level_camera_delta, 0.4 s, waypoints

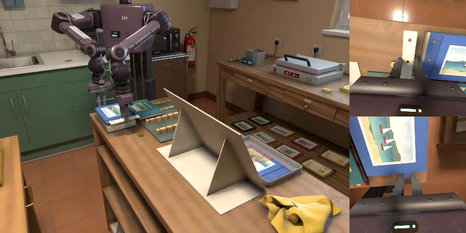R -389 543 1284, 0 100 -1, -86 -1 -51, 16. L -226 514 1064, 0 100 0, -52 0 85, 27. Base. Camera 603, 0 43 90, 100 0 0

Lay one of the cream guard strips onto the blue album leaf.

R499503499500498500491 L500500500500500500494 B500500500
